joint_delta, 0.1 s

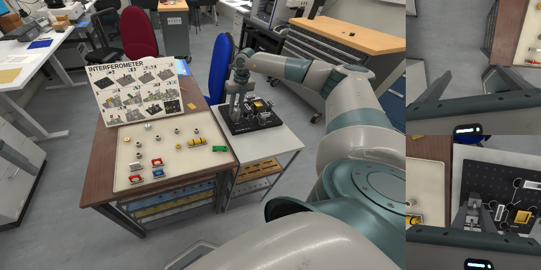R joints 78 66 -82 89 -95 87 -142, 599 -512 815, 0 0 -100, -26 -97 0, 30. L joints 84 55 -71 110 92 -104 54, 561 330 937, 0 0 -100, -1 -100 0, 128. Torso joints 614. Camera 123 -41 1338, 58 -34 -74, -50 -86 0

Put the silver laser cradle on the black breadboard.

R499499500499500499499516
